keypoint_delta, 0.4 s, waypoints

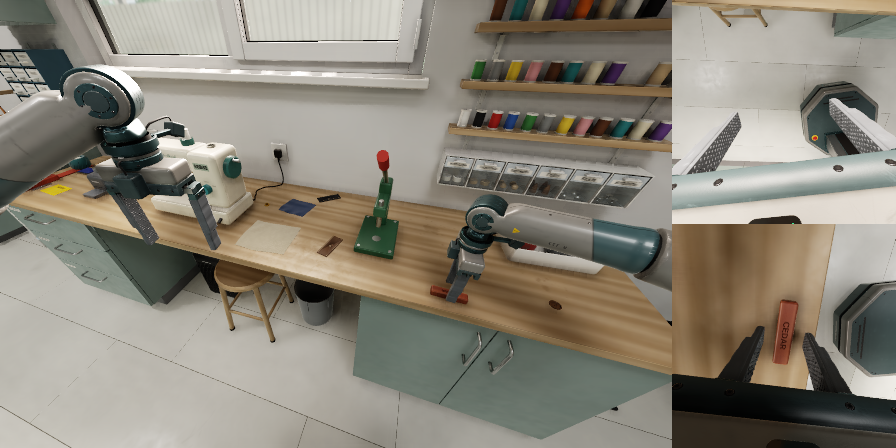R 330 551 419, 0 100 0, -35 0 -94, 56. L -313 314 360, 0 100 0, 99 0 -11, 128. Base. Camera 588, 0 61 80, 100 0 0

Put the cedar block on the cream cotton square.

R502520497500499502500501502 L500500500499500500499500500
